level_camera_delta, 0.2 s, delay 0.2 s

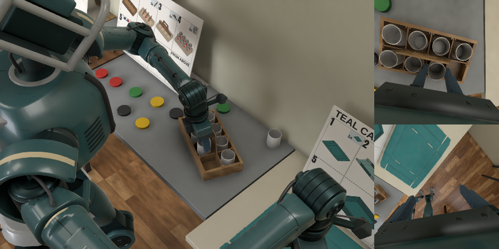R 201 781 399, 0 100 0, 8 0 -100, 110. L 59 1052 922, 18 98 6, 32 0 -95, 40. Base. Camera 1124, 1 73 69, 100 -1 0

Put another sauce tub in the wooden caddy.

L500509500500500500497 B500500500
